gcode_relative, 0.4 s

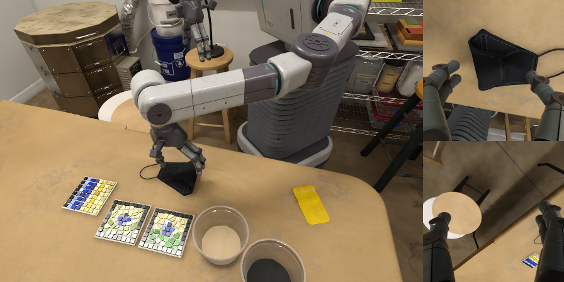R 562 57 964, 0 0 -100, 0 100 0, 126, tips 0 -75 146, 12 74 147, -12 74 147. L 766 349 791, -10 11 -99, 68 -72 -15, 99, tips 0 58 145, 12 -58 146, -12 -58 146. Camera 883 789 1310, -32 -64 -70, -88 48 -5

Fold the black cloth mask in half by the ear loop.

T2 G91 G1 X4.3 Y0.6 Z-4.0 A0.0 B0.0 C0.0 S99.6
